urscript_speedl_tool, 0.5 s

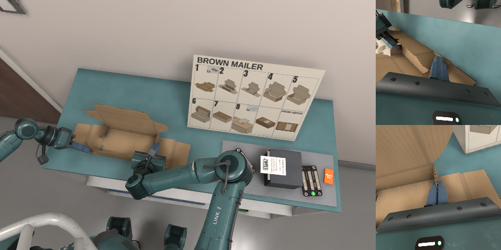R -116 908 288, 16 57 81, 98 1 -19, 2. L -376 912 275, 67 74 -11, -72 67 14, 0. Base. Camera 938, 0 93 38, 100 0 0

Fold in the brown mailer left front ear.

speedl(in_tool([0.000, 0.000, 0.000, 0.00, 0.00, 0.00]), a=5) # right
rq_move(255) # right
speedl(in_tool([-0.026, -0.102, 0.093, 0.01, 0.00, -0.01]), a=5) # left
rq_move(254) # left
set_base([0.000, 0.000, 0.000])
